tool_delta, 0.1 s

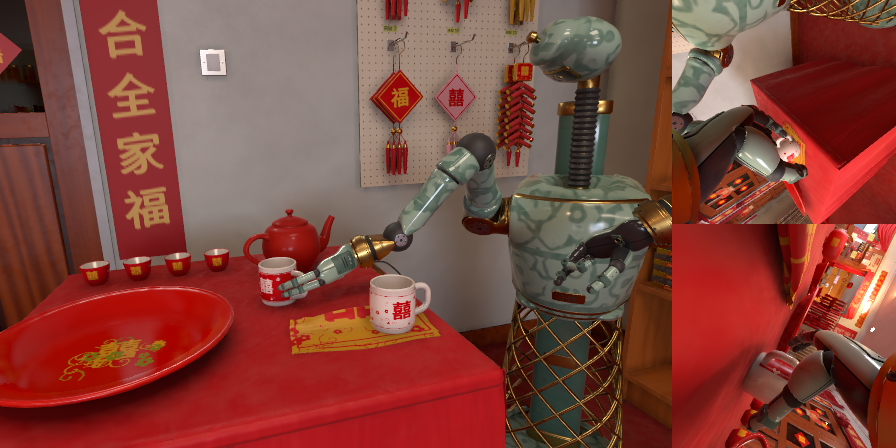R -72 284 747, -74 44 51, -58 -1 -82, 81, tips 13 -19 99, 18 97 99, 4 98 101. L 342 227 560, -73 61 -31, 27 -16 -95, 30, tips 13 -10 105, 13 -69 105, 6 -37 62. Camera 327, -1 22 98, 100 3 0

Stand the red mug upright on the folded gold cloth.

R499500500500502499500t500500500i499500499m500500500 L500500500500500500501t500500500i500500500m500500500
